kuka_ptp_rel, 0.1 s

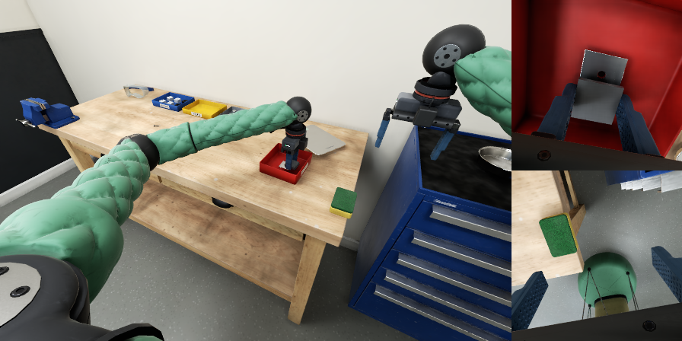R joints 78 31 -60 108 87 -116 74, 720 -69 243, 0 0 -100, 0 -100 0, 110. L joints 67 44 -67 98 74 -99 136, 816 237 30, 0 0 -100, 100 -6 0, 42. Torso joints 656. Camera 142 41 546, 69 36 -63, 46 -89 0

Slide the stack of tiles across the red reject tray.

L: PTP_REL {A1 -0.16, A2 0.40, A3 0.11, A4 -0.15, A5 -0.02, A6 0.15, A7 -0.54}
L: GRIP(30.0)
